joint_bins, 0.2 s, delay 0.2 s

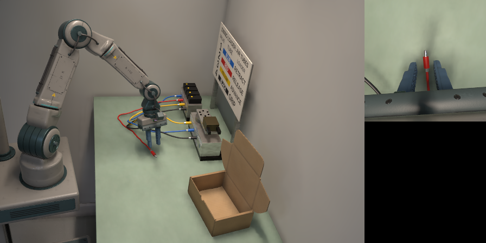R joints -54 33 -48 117 12 40 80, 498 58 921, 6 -27 -96, -98 -20 0, 28. Torso joints 502. Base. Camera 66 -1159 1913, 34 76 -56, 93 -34 10

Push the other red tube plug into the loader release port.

133 135 135 131 134 118 126 66 128 128 128 128
